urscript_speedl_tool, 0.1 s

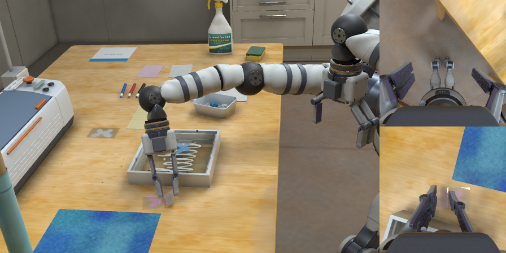R -113 733 1007, 10 89 -44, -99 6 -9, 27. L 289 555 930, 0 100 0, -57 0 82, 120. Camera 773, -4 48 87, 100 8 0

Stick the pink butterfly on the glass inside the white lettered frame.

speedl(in_tool([0.002, 0.008, -0.009, 0.00, 0.00, 0.00]), a=5) # right
rq_move(200) # right
speedl(in_tool([0.000, 0.000, 0.000, 0.00, 0.00, 0.00]), a=5) # left
rq_move(0) # left
